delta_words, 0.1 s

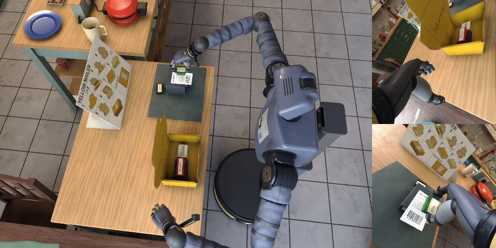R -60 1304 942, -1 100 0, -100 -1 7, 44, tips 15 17 124, 24 76 126, 6 76 125, -10 43 56, -22 42 51. L -111 1302 171, 0 100 0, 58 0 -82, 80, tips 15 1 125, 21 -94 125, 4 -94 126, -13 -95 122, -27 -96 107. Base. Camera 2304, -2 90 43, 100 3 0

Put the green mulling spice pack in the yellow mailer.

R right 7 down 2 near 57 tipaway 0 close 14t501523495i499487498m499488497r500500500l501499501 L right 0t500500500i500500500m500500500r500500500l500500500 B500500500
